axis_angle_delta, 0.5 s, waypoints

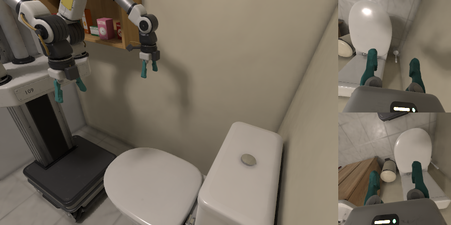R 392 -89 921, 0 0 -100, 0 100 0, 72. L 468 239 897, 0 0 -100, 0 100 0, 72. Camera 927 -397 1228, -40 72 -57, 86 50 3

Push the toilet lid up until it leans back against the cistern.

right position: 0.0 0.0 -9.7; rotation: 0.22 -0.81 -0.54 0.1
left position: -0.1 0.0 -9.7; rotation: 0.60 -0.78 0.19 0.1
